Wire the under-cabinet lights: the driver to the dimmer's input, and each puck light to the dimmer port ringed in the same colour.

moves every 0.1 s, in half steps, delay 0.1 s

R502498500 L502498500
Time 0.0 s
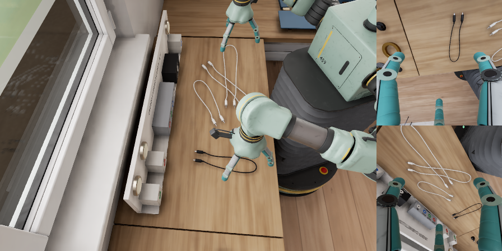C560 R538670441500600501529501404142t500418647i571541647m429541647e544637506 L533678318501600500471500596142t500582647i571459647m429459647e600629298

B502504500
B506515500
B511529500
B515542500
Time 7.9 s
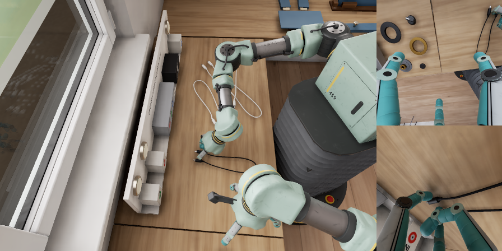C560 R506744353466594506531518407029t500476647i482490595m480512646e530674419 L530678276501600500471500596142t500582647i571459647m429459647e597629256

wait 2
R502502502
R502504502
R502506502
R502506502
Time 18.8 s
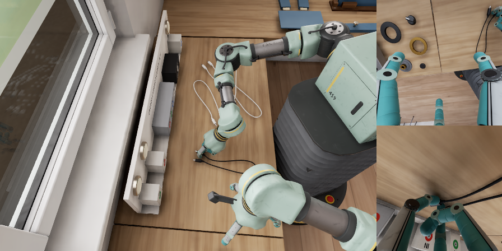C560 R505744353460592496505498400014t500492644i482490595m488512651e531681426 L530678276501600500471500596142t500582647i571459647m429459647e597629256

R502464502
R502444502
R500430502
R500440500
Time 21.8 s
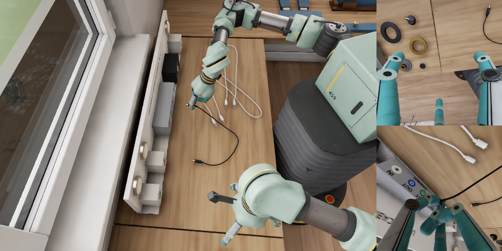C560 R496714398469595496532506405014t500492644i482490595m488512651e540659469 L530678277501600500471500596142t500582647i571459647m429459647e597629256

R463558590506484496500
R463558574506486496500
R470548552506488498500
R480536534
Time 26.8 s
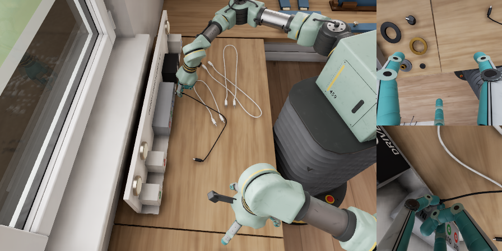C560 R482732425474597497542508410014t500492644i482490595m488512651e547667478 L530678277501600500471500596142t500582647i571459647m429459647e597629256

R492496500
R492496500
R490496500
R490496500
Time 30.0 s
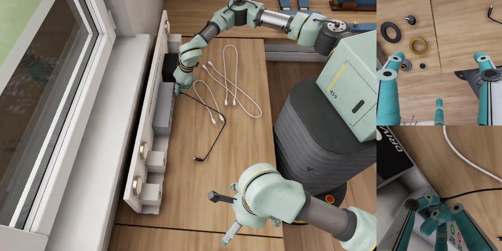C560 R479732425475597497542508410013t500493644i482490595m492514650e545667476 L530678277501600500471500596142t500582647i571459647m429459647e597629256

R496496498500512502500
R496496498500514502500
R498496498500516502500
R498494498500514502500
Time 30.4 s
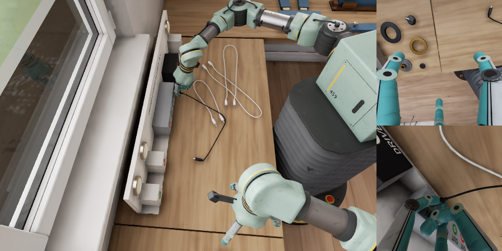C560 R479732425475597498536508407013t500493644i482490595m493514650e545667476 L530678277501600500471500596142t500582647i571459647m429459647e597629256

R498496498500510502500
hold
R498496500
hold
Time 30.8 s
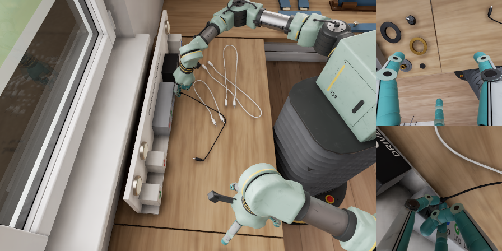C560 R479732425474597499531508405012t500493644i482490595m493514650e545667476 L530678277501600500471500596142t500582647i571459647m429459647e597629256

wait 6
R496496500500502500500
R494496500500504500500
R494496500500506500500
R492496502500506502500
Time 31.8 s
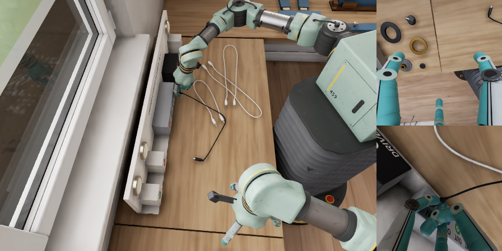C560 R479732425475597500530507405012t500493644i482490595m494514649e545667475 L530678277501600500471500596142t500582647i571459647m429459647e597629256

R492496502500506502500
R490496502500506502500
hold
hold
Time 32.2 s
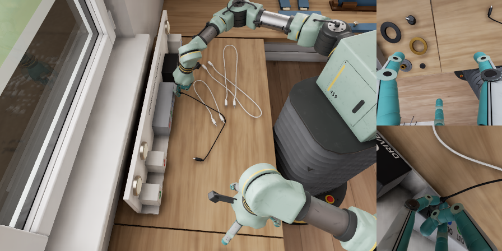C560 R479732425475597500527507404012t500493643i482490595m496514649e544667475 L530678277501600500471500596142t500582647i571459647m429459647e597629256

hold
hold
hold
hold
hold
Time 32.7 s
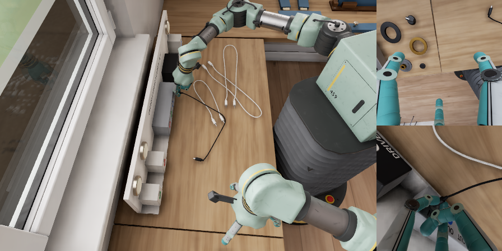C560 R478732425475597501526507404012t500493643i482490595m496514649e544667474 L530678277501600500471500596142t500582647i571459647m429459647e597629256

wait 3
R498498500500498502500
R502498500500496502500
R504498500500492502500
R506496500500490502500
R510496498500490502500
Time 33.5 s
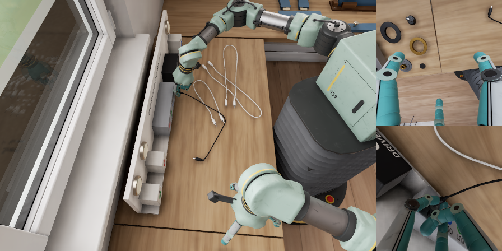C560 R479732425475597500529507404012t500492643i482490595m496514649e544667475 L530678277501600500471500596142t500582647i571459647m429459647e597629256

R512498498500490500500
R514498498500490500500
R514498500500492500500
R512498500500494500500
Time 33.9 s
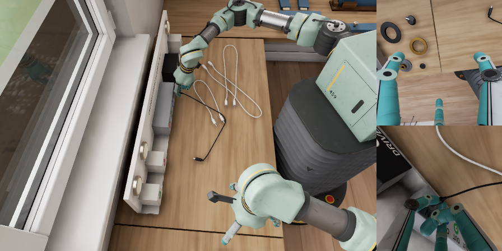C560 R480732425474597499534508406013t500491644i482490595m493512650e545667476 L530678277501600500471501596142t500582647i571459647m429459647e597629256

hold
hold
hold
hold
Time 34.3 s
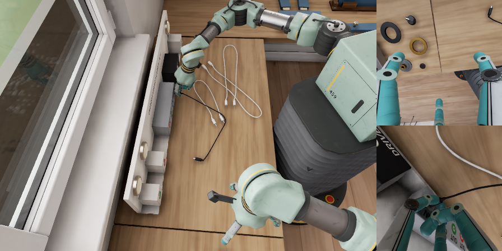C560 R480732425474597498536508407013t500491644i482490595m490511650e546667477 L530678277501600500471500596142t500582647i571459647m429459647e597629256

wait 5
Rt500491499m495503501
Rt500489501m491501500
Rt500489501m490499500
Rt500489500m491501499
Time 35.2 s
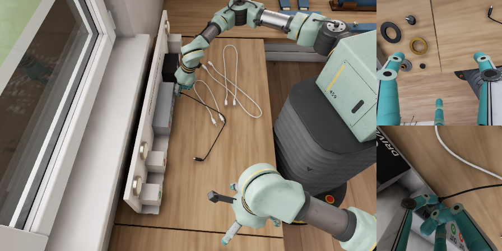C560 R481732425474597498536508407019t500485644i482490595m487512651e546667477 L530678277501600500471500596142t500582647i571459647m429459647e597629256

Rt500489500m495502499
Rt500493499m498501498
Rt500499498m501500497
Rt500502498
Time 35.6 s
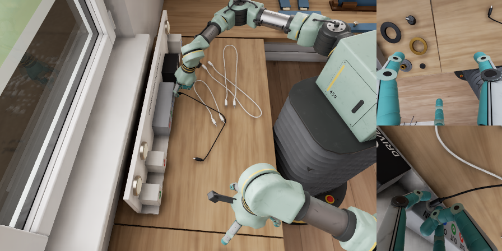C560 R481732425474597498536508407032t500472644i482490595m479512649e546667477 L530678277501600500471500596142t500582647i571459647m429459647e597629256

Rt500503498
Rt500503498
Rt500503498
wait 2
R506498498496500504500
R510500498492500506500
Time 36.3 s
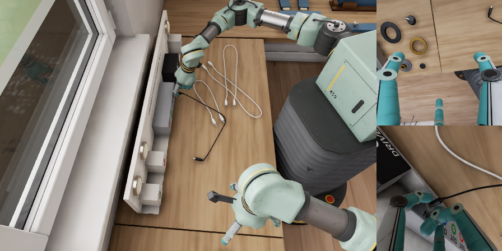C560 R481732425474597498536508407028t500477640i482490595m480512647e546667477 L530678277501600500471500596142t500582647i571459647m429459647e597629256

R514502500488500510500
R514502500486500510500
R516502500486502512500
R516504500486502510500
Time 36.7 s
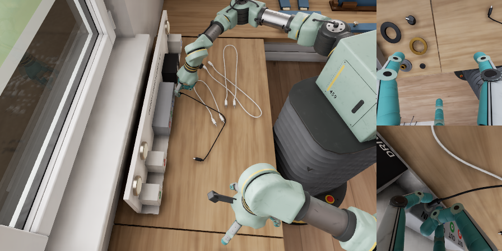C560 R483733425469595491535503406028t500477640i482490595m480512647e550669482 L530678277501600500471500596142t500582647i571459647m429459647e597629256

R516502500486502512500
R514502500486500510500
R510500500490500508500
hold
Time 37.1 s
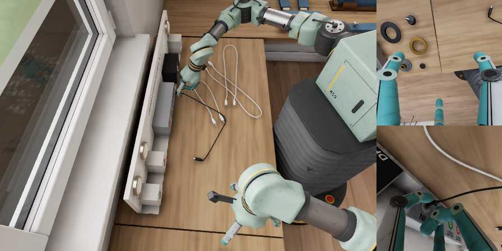C560 R484734425464592485534498406028t500477640i482490595m480512647e553670485 L530678277501600500471500596142t500582647i571459647m429459647e597629256

R504498498
hold
hold
hold
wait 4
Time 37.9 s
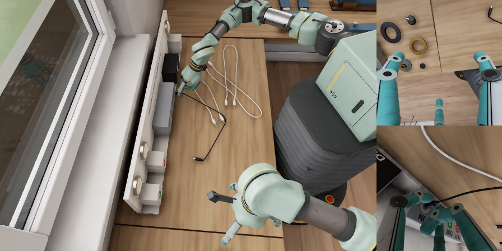C560 R485734425463592484534497406028t500477640i482490595m480512647e554671487 L530678277501600500471501596142t500582647i571459647m429459647e597629256

hold
Rt500510499m506496500
Rt500511503m507496501
Rt500511502m507496501
Rt500513500m508495500
Rt500511498m507496499
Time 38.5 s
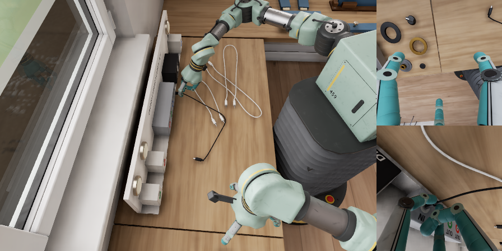C560 R485734425463592484534497406015t500489642i482490595m487508648e554671487 L530678277501600500471501596142t500582647i571459647m429459647e597629256

Rt500508498m506496499
Rt500511493m509493496
Rt500511493m512490494
Rt500511493m513488492
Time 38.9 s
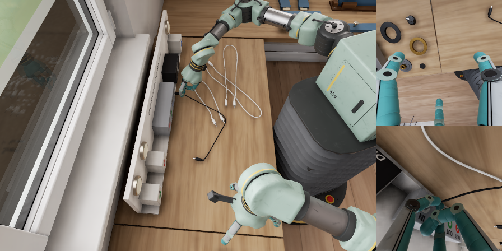C560 R484734425463592484534497406010t500495642i482490595m489508649e554671487 L530678277501600500471501596142t500582647i571459647m429459647e597629256

Rt500511493m512486491
Rm511484491
Rm511483491
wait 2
R500496500
R498496500
R496496500
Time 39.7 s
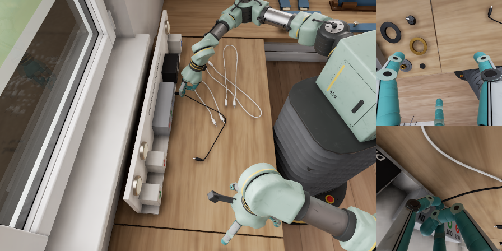C560 R484734425463592484534497406009t500495642i482490595m490508649e554671487 L530678277501600500471500596142t500582647i571459647m429459647e597629256

R494496500
R492496500
R490496502
R488496502t500504497m504495497
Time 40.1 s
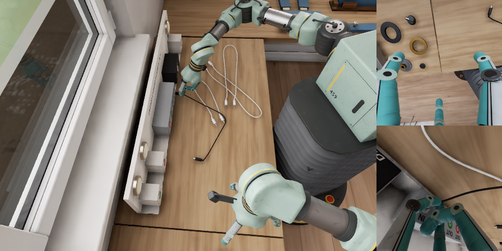C560 R484734425464592484534497406009t500496642i482490595m490508649e554671486 L530678277501600500471500596142t500582647i571459647m429459647e597629256

R486496502t500504496m507492495
Rm508488493
Rm509483491
Rt500506496m508481491
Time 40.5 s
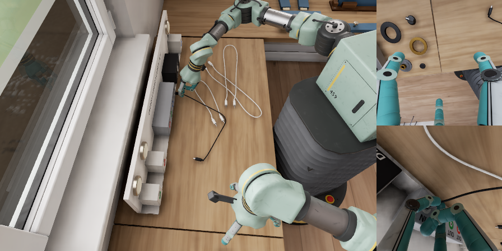C560 R483734425464592484534497406009t500495642i482490595m493509647e553671486 L530678277501600500471500596142t500582647i571459647m429459647e597629256

Rt500508495
hold
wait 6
R494492500
R494490500
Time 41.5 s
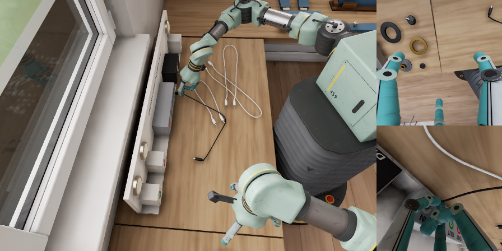C560 R483734425464592484534497406009t500494642i482490595m493508647e553671486 L530678277501600500471500596142t500582647i571459647m429459647e597629256

R494488500
R492488500
R490490500
hold
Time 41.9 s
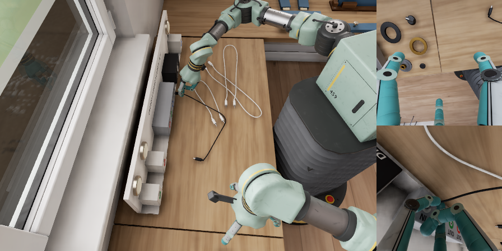C560 R483734425464592484534497406008t500494642i482490595m493508647e553671486 L530678277501600500471500596142t500582647i571459647m429459647e597629256

R488492500
R488492500
hold
hold
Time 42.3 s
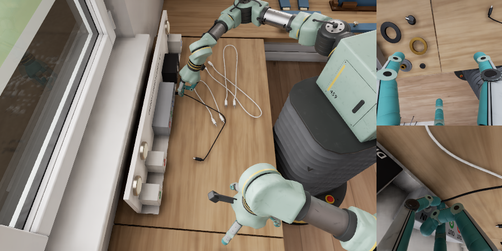C560 R483734425464592484534497406008t500494642i482490595m494509646e553671485 L530678277501600500471500596142t500582647i571459647m429459647e597629256

hold
hold
hold
hold
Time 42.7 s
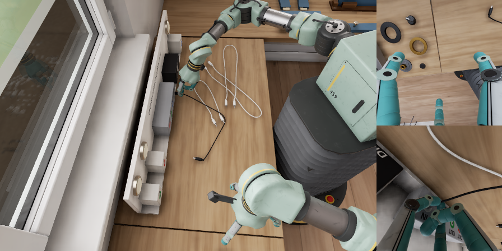C560 R482733425464592484534497406008t500494642i482490595m494509646e553671485 L530678277501600500471500596142t500582647i571459647m429459647e597629256

hold
hold
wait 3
R492492502
R490492502
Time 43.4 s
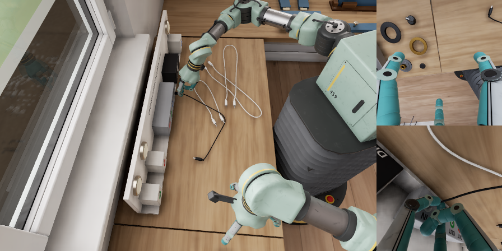C560 R482733425464592484534497406008t500494642i482490595m494508646e553671485 L530678277501600500471500596142t500582647i571459647m429459647e597629256

hold
R488492502
hold
R488492502
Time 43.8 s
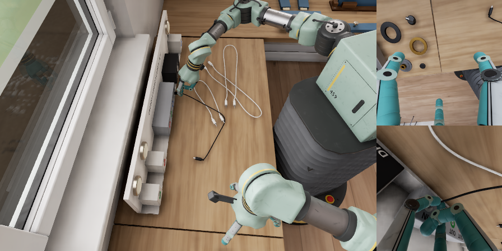C560 R482733425464592484534497406008t500494642i482490595m494509646e553671485 L530678277501600500471500596142t500582647i571459647m429459647e597629256

hold
hold
hold
hold
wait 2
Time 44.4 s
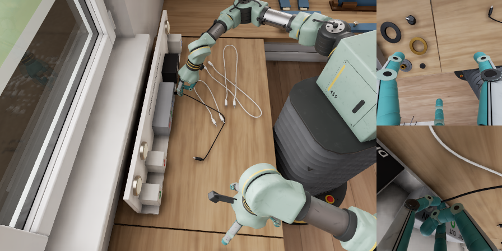C560 R482733425465592484534497406008t500494642i482490595m494509646e552671485 L530678277501600500471500596142t500582647i571459647m429459647e597629256

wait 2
R494494500
R500496500
R504498500
R508500498
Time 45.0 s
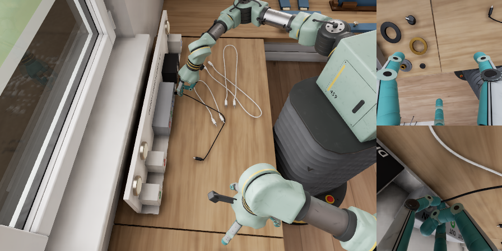C560 R482733425464592484534497406008t500494642i482490595m494509646e553671485 L530678277501600500471500596142t500582647i571459647m429459647e597629256

R510500498
hold
R506498500
hold
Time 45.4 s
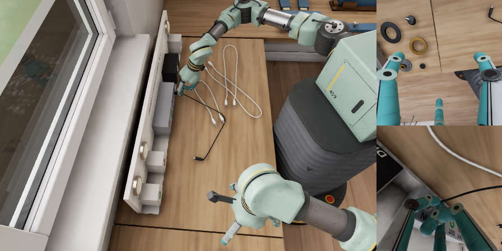C560 R482734425463592484534497406009t500494642i482490595m493507647e553671486 L530678277501600500471501596142t500582647i571459647m429459647e597629256

hold
Rt500491499m493504500
Rt500489501m492502500
Rt500489501m491501500
Rt500489500m491501499
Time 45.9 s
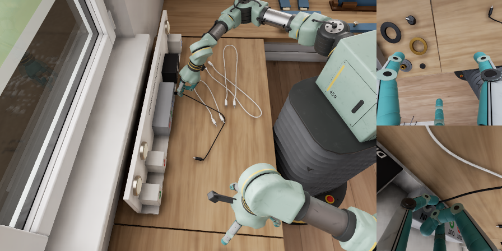C560 R483734425463592484534497406016t500487642i482490595m489509646e553671486 L530678277501600500471500596142t500582647i571459647m429459647e597629256

Rt500489500m491501499
Rt500491500m492502499
Rt500496500m495504501
Rt500500499m499503501
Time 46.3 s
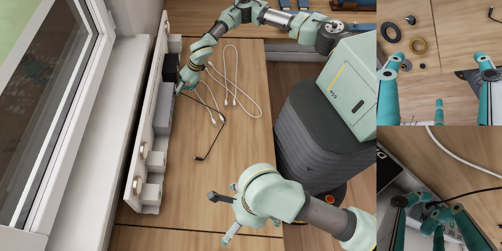C560 R483734425463592484534497406032t500473643i482490595m478511645e553671486 L530678277501600500471500596142t500582647i571459647m429459647e597629256

Rt500502498m501501501
hold
hold
R506484498t500501499
R512470492
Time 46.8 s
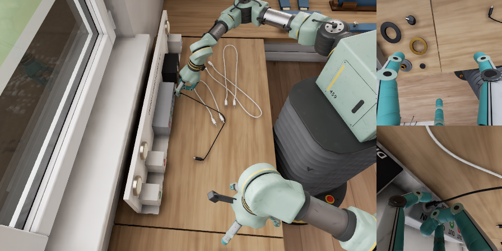C560 R483734425463592484534497406031t500474641i482490595m478512646e553671486 L530678277501600500471501596142t500582647i571459647m429459647e597629256

R522452478
R530438458e486472488
R536432428
R541436404
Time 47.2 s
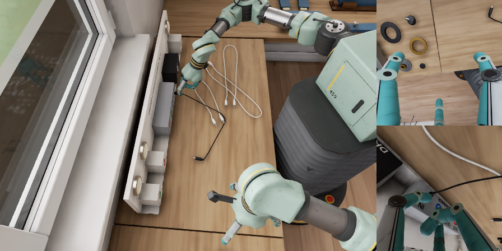C560 R486725419463591484534497406031t500475640i482490595m478512646e552668485 L530678277501600500471501596142t500582647i571459647m429459647e597628256

R543444386500502500500
R543450378
R541460372
R539472368e439486402
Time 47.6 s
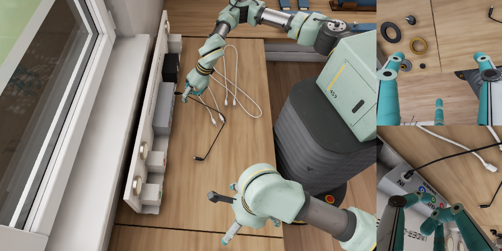C560 R493717401463592484533497406031t500475640i482490595m478512646e544665475 L530678277501600500471501596142t500582647i571459647m429459647e597628256

R535482366
R535490368
R533494368500502500500
R531500368
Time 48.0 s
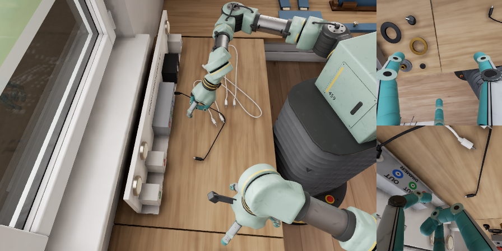C560 R498716380463592484533497406031t500475640i482490595m478512646e535663458 L530678277501600500471500596142t500582647i571459647m429459647e597629256

R529510366
R527522366
R527538372
R527552384
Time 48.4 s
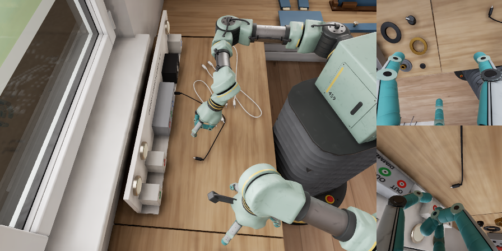C560 R501718361463592485532497405031t500475640i482490595m478512646e531664443 L530678276501600500471500596142t500582647i571459647m429459647e597629256

R523564406
R516570430
R510566458
R506552480
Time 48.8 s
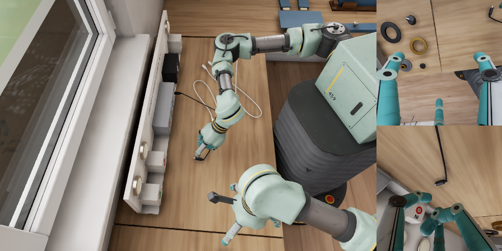C560 R505730345463592485532498405031t500475640i482490595m478512646e530672425 L530678276501600500471500596142t500582647i571459647m429459647e597629256

R502532494
hold
R502504502
hold
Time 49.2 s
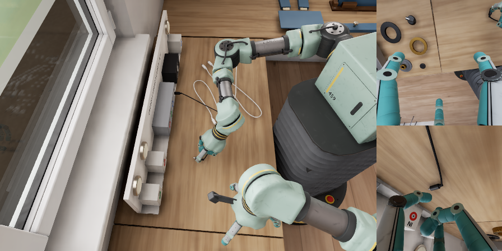C560 R505734344463592485532497405031t500475640i482490595m478512646e530676424 L530678276501600500471500596142t500582647i571459647m429459647e597629256

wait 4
R500498504
hold
hold
hold
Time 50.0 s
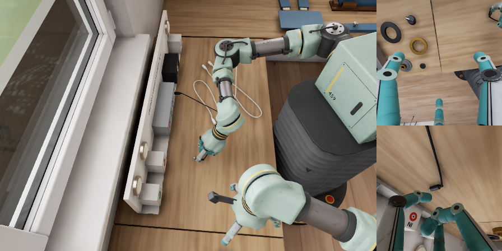C560 R505734345463592485533497405031t500475640i482490595m478512646e530676425 L530678276501600500471500596142t500582647i571459647m429459647e597629256

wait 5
R502518508500502500500
R500538512
R500550512
R500546508500502500500
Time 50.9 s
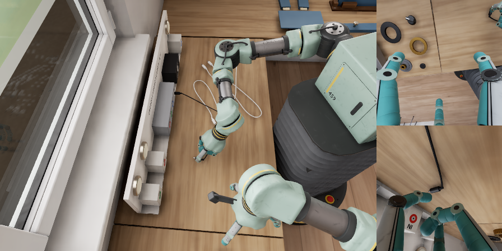C560 R505736345463592485532497405031t500475640i482490595m478512646e530677425 L530678276501600500471500596142t500582647i571459647m429459647e597629256

R502536504
R502526502
R502516500
hold
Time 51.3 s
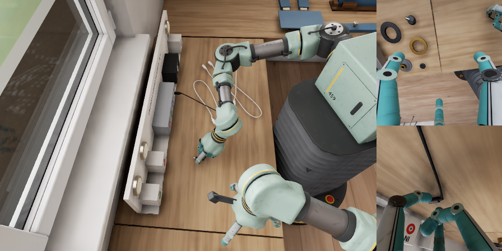C560 R504743346463592485531497405031t500475640i482490595m478512646e531682426 L530678276501600500471500596142t500582647i571459647m429459647e597629256

hold
R502498502
hold
hold
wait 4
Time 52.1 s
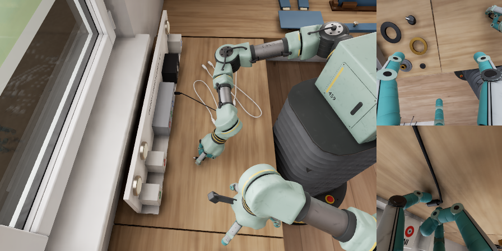C560 R504745346463592485531497405031t500475640i482490595m478512646e531683426 L530678276501600500471500596142t500582647i571459647m429459647e597629256

hold
Rt500512501m507496501
Rt500510503
Rt500511502m507496501
Rt500514499m508496500
Rt500516496m509495499
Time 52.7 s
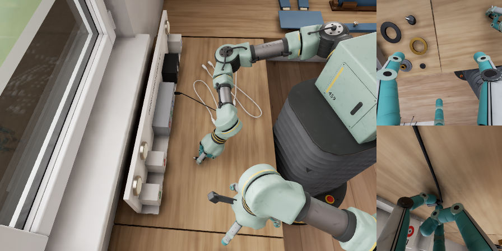C560 R504745346463592485531497405019t500486642i482490595m484509648e531683426 L530678276501600500471500596142t500582647i571459647m429459647e597629256

Rt500518492
Rt500521488m509490497
Rt500521487m509487496
Rt500517489
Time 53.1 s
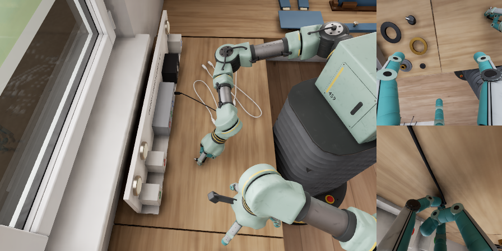C560 R504744346463592485531497405014t500498641i482490595m484516651e531683426 L530678276501600500471500596142t500582647i571459647m429459647e597629256

Rt500508493
Rt500493503
Rt500488507m505495498
Rt500489507m505495498
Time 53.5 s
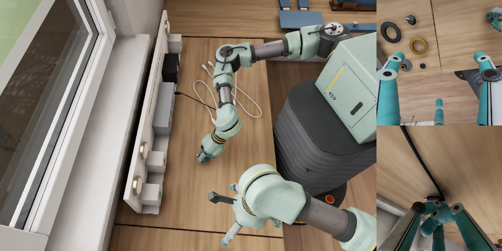C560 R504744346463592485531497405010t500510632i482490595m491502648e531683426 L530678276501600500471500596142t500582647i571459647m429459647e597629256

Rt500491506m506494497
Rt500487507
Rt500486506
Rt500487505
